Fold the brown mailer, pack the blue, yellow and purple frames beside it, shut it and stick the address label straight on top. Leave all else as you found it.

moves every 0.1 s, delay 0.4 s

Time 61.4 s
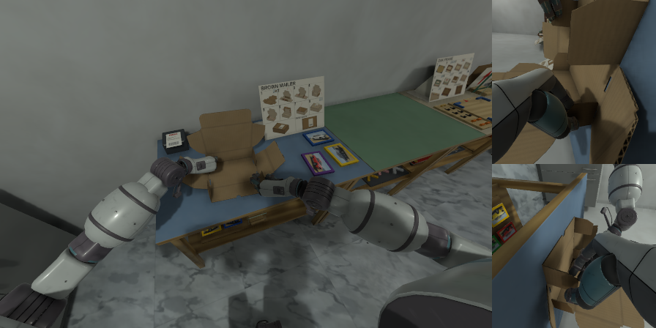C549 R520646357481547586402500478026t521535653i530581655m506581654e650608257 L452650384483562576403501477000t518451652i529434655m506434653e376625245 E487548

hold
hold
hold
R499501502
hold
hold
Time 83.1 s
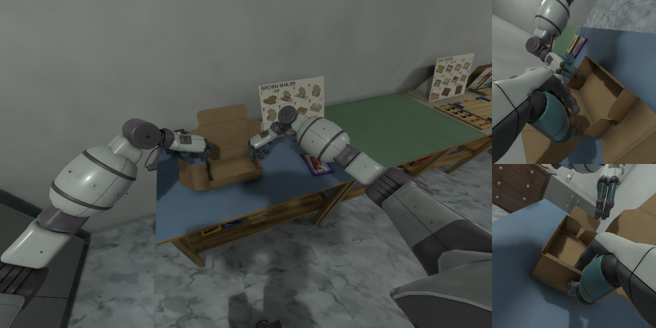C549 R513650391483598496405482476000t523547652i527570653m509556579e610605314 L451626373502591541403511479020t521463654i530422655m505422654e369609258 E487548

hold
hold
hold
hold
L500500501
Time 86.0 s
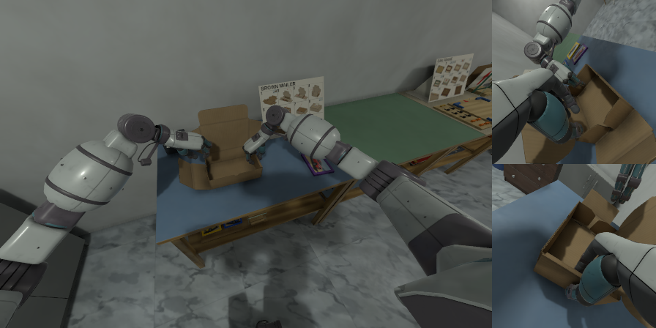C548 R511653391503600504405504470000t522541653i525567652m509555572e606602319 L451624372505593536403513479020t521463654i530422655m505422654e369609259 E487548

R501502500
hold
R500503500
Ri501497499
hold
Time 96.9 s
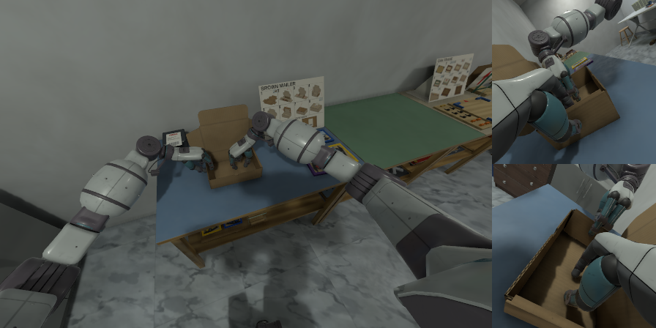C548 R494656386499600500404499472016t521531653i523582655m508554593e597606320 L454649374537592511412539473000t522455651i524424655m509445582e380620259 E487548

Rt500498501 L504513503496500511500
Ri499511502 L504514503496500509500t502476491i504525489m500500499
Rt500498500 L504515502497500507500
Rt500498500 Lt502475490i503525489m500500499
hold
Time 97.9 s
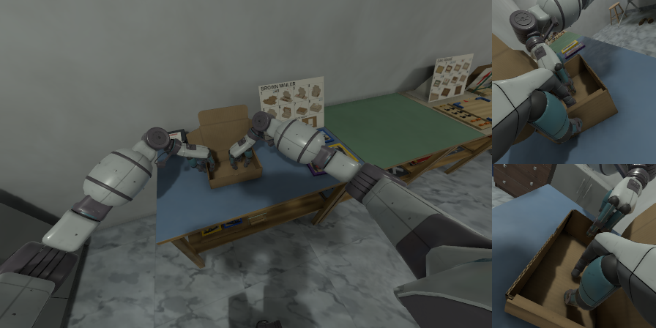C548 R494656386499600500404499472016t521532654i523582655m508554593e598606320 L454650375517598506406518471000t525453651i530427654m509445580e378614266 E487548

Rt500500499 L504513499500501498500
L503512499500501495500
Ri498512501 L503510499501501492500
L502509499502501491500
L502507499502501490500
Rt500501501 L502506499502502490500
Ri498512502 L503504499502501491500
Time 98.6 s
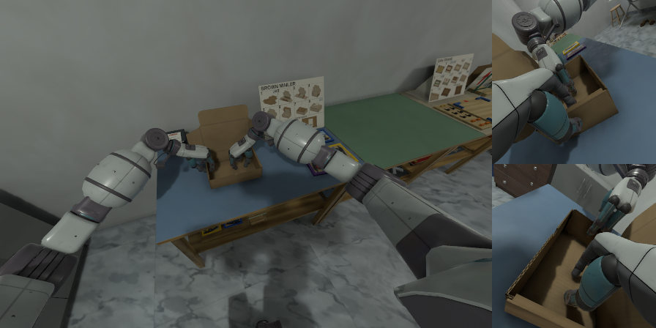C548 R494656386499600500404499472016t521532653i523583655m508554593e598606320 L454650375521598507407522471000t525453651i530427654m509444579e378616263 E487548

L503504499502501493500
hold
Ri498512502 L505504500499501500500e499498502
L506505501498501504500
L506507501497501508500
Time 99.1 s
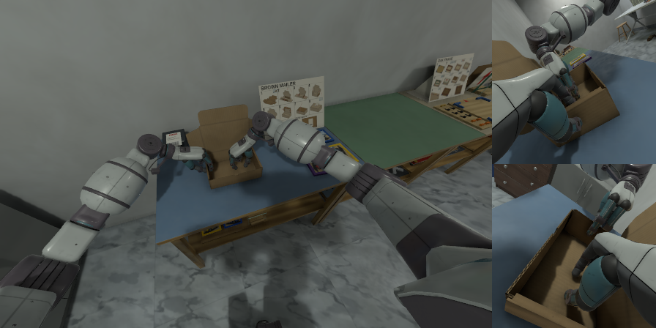C549 R494656385499600500404499472016t521533653i523584654m508554593e598606320 L454650374535593511411537472000t525452650i530426654m509444579e380620258 E487548

L507508501496501510500
Ri498512502 L507510501496501510500
L507512501496501509500
L506513500497501507500
L506513500498501505500
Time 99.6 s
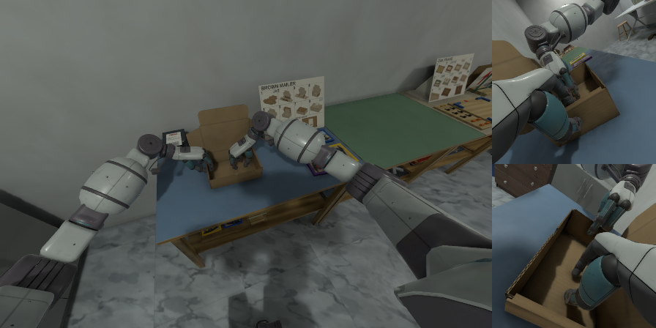C548 R494656386499600500404499472015t521533654i523583655m508554593e598606320 L454650374529595510409531472000t525452650i530427654m509444579e378616262 E487548

hold
hold
Rt500500499
Ri498513502
L505513500499501501500
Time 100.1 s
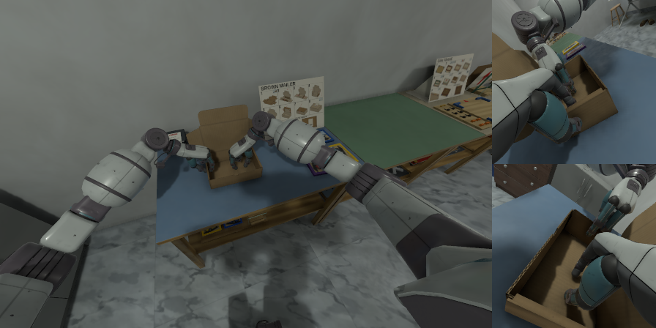C548 R494656386499600500404499472015t521533654i523583655m508554593e598606320 L454650375517598506406518471000t525453650i530428654m509444579e378614265 E487548

hold
Rt500500501
L504513500499501499500
L504513500499501498500
L504512500500501496500
L503510500501502494500
L502509499502501492500
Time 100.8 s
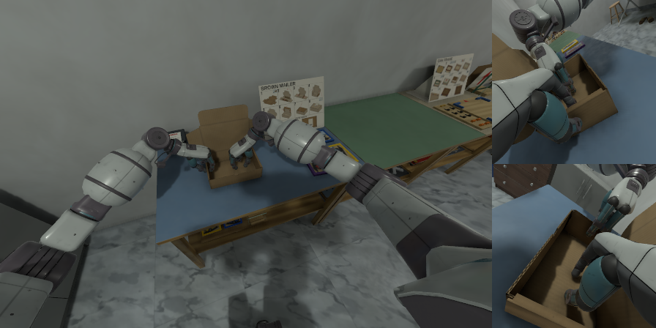C548 R494656386498600500404499472015t521533653i523583655m508554593e598606320 L454650375516598506406517471000t525453650i530428654m509444579e378613266 E487548

Ri498514501 L502507499502501491500
Rt500499499 L502506499502501490500
L502504500502501490500
L503504500502501492500
L503503500502501494500
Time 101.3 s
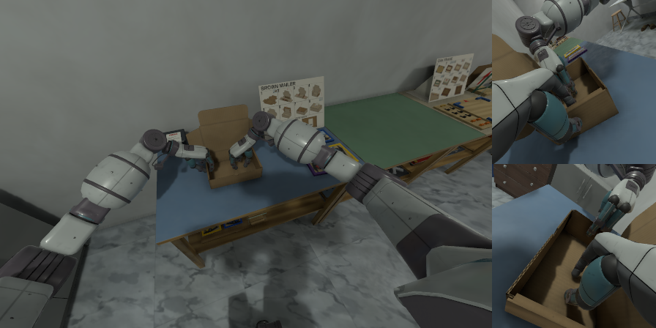C548 R494656386499600500404499472015t521533654i523583655m508554593e598606320 L454650374525596509408527471000t524453650i530428654m509444579e378616262 E487548

L504503500500501498500
Rt500500501 L505504500499501502500
L506505501498501506500
L507507501497501509500
Ri498514502 L507509501496501510500
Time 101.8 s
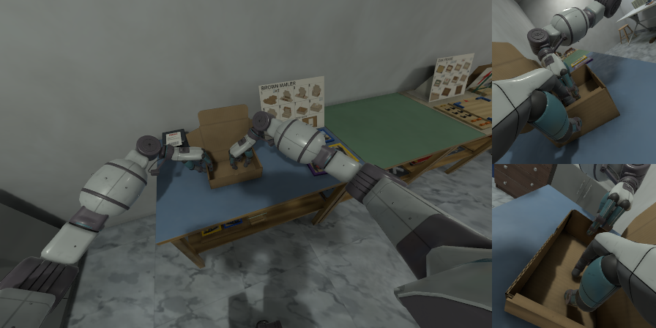C549 R494656385499600500404499472016t521532653i523583654m508554593e598606320 L453650374537592512412539473000t525452650i530427654m509444579e379620258 E487548

L507511501496501510500
L506512501496501508500
L506512501497501506500
Ri498514502 L505513500498501504500
L505513500
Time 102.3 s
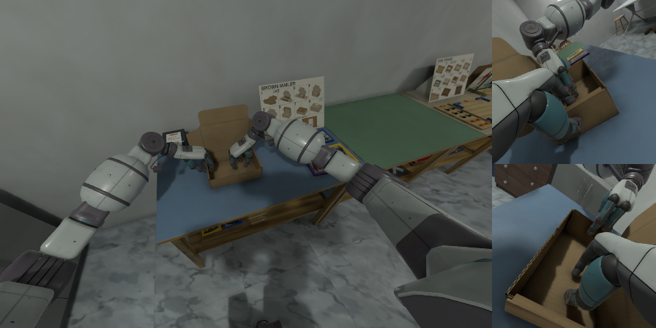C548 R494656386499600500404499472015t521533653i523583655m508554593e598606320 L454650374524597508408525472000t525452650i530428654m509444579e378615263 E487548

hold
hold
L505514500t500481494i498520492m500500499
Rt501499500 L505516500t499486496i497515494
L504519500t499490497i497512495
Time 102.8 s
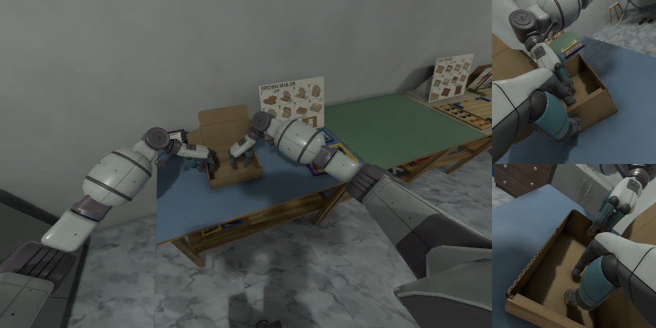C548 R494656386499600500404499472015t521533653i523583655m508554593e598606320 L454650375516598506406517471000t524452650i530428653m509444579e378614266 E487548

L504522502t500491498i500509497e503504499
L503523502499500501500t501492498i501507498
L503523502498500502500t501492498i501505499
L503524502497500504500t500492498i500503499
L504525502496500505500t501493499
L504525502496500506500i500501500
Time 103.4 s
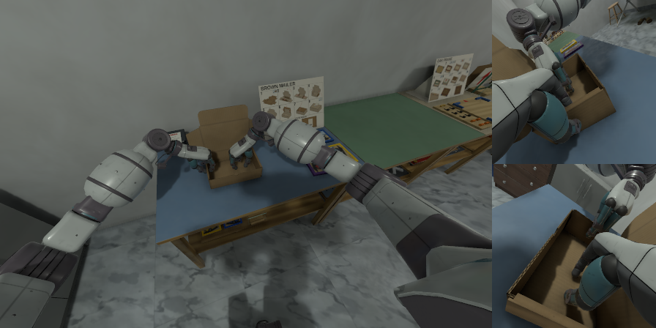C548 R494656386499600500404499472016t522533653i523584655m508554593e597606320 L454651374516598506406517472000t522456651i525430652m509444577e378614266 E487548

Rt499500500 L504524502496500507500t501492498
L503524502496500507500i500499501
L503524502495500506500i500499500
L503524501495500505500t500491498
Rt500501500 L503524501496500504500
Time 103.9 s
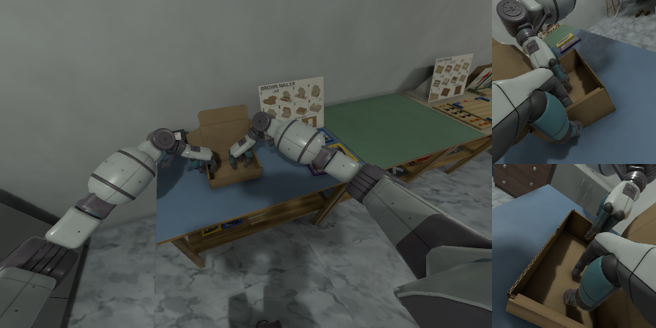C548 R494656386498600500404499473016t522532653i523584655m508554593e597606320 L455653375507600505405508471001t522459653i525432652m509444574e379612269 E487548

Ri499512502 L503523501496501503500
Ri499512501 L502521501
L500517501497500499500
L499512500498500497500t501489497
L499507500
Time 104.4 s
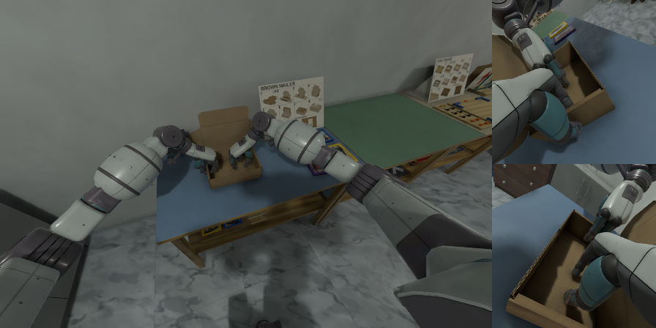C548 R494656386498600500404499473016t521532653i523584655m508554593e597606320 L456654375497600502404498471003t522461653i525432652m509444573e380610273 E487548

L499503500499500497500
Rt500499500 L499502500
Ri498511502 L499501501
Rt499499500 L500502501499500498500t501490498
hold
